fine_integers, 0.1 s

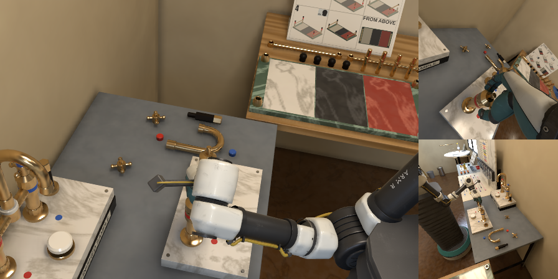R 408 -329 159, 0 0 -100, 0 -100 0, 48, tips 15 15 125, 24 78 126, 6 79 126, -10 41 59, -22 40 53. Base. Camera 513 281 938, -14 -71 -69, -99 12 8
40790,-32925,15898,-31379,74,-38,4848,1481,1468,12453,2403,7764,12558,640,7868,12574,-1040,4119,5876,-2150,3951,5274,0,0,0

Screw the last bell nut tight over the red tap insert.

40808,-32944,15929,-31374,-132,-37,4829,1491,1527,12452,2402,7826,12560,637,7826,12566,-1042,4064,6388,-2081,3941,5593,-3,13,-1
